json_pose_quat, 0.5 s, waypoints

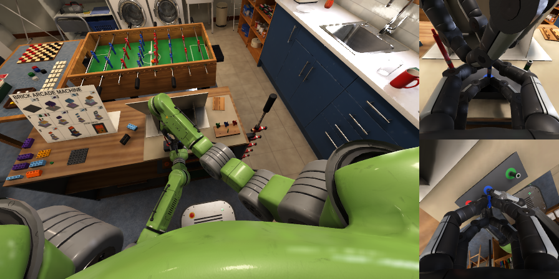R 508 113 887, 0 0 -100, -56 -83 0, 1, tips 19 -8 147, 18 9 147, -18 6 146, -18 -6 145. L 512 103 831, 94 2 -34, 2 -100 0, 4, tips 19 11 146, 18 -9 146, -18 -5 146, -18 8 146. Base. Camera 98 -10 1548, 49 -8 -87, -16 -99 0
{"right": {"position": [0.508, 0.113, 0.887], "rotation": [0.001, 0.956, -0.294, -0.001], "gripper": 0.001, "thumb": [0.019, -0.008, 0.147], "index": [0.018, 0.009, 0.147], "middle": [-0.018, 0.006, 0.146], "ring": [-0.018, -0.006, 0.145]}, "left": {"position": [0.512, 0.103, 0.831], "rotation": [0.009, -0.817, -0.009, -0.577], "gripper": 0.004, "thumb": [0.019, 0.011, 0.146], "index": [0.018, -0.009, 0.146], "middle": [-0.018, -0.005, 0.146], "ring": [-0.018, 0.008, 0.146]}, "base": [0.000, 0.000, 0.000]}

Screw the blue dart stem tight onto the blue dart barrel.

{"right": {"position": [0.526, 0.120, 0.887], "rotation": [0.001, 0.615, -0.789, 0.002], "gripper": 0.000, "thumb": [0.019, 0.001, 0.142], "index": [0.018, -0.003, 0.141], "middle": [-0.018, -0.004, 0.141], "ring": [-0.018, 0.003, 0.141]}, "left": {"position": [0.511, 0.103, 0.831], "gripper": 0.000, "thumb": [0.019, 0.007, 0.144], "index": [0.018, -0.003, 0.144], "middle": [-0.018, 0.001, 0.144], "ring": [-0.018, 0.002, 0.144]}}
